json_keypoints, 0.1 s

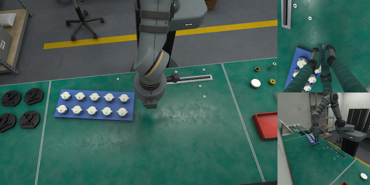R 514 -124 882, 0 0 -100, 54 84 0, 9. Base. Camera 754 -163 1528, -42 0 -91, 10 99 -4
{"arm": {"points": [513.6, -123.6, 1001.9, 506.1, -135.8, 881.8, 521.6, -111.5, 881.9]}, "base": [0.0, 0.0, 0.000]}

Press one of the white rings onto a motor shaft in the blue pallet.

{"arm": {"points": [520.9, -171.9, 1003.8, 513.5, -183.1, 883.9, 527.7, -160.8, 883.8]}}
